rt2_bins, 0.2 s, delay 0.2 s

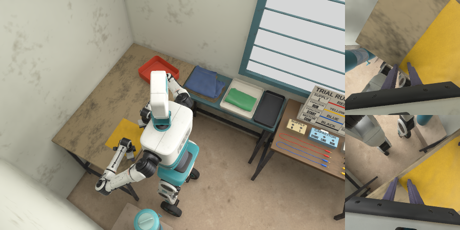R 301 -130 813, 2 2 -100, 72 69 3, 34. L 303 111 813, 2 -2 -100, 69 -72 3, 34. Base. Camera -357 589 2596, 27 -45 -85, -89 -46 -4

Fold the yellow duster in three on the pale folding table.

0 130 130 127 128 127 128 216 130 126 128 128 127 128 216 128 128 128
